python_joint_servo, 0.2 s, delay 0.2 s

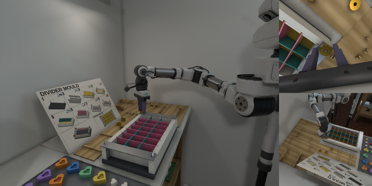R joints 56 100 -82 99 -79 96 -7, 747 -49 90, 0 0 -100, 78 -62 0, 38. Torso joints 579. Base. Camera 401 711 397, 42 -88 -24, -91 -42 -3
arm.servo_j([0.977, 1.740, -1.434, 1.728, -1.380, 1.677, -0.129])
arm.gripper.move(0.038)
torso.move(0.579)
base.move(0.000, 0.000, 0.000)

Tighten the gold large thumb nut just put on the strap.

arm.servo_j([0.969, 1.691, -1.388, 1.728, -1.419, 1.730, -0.976])
torso.move(0.578)
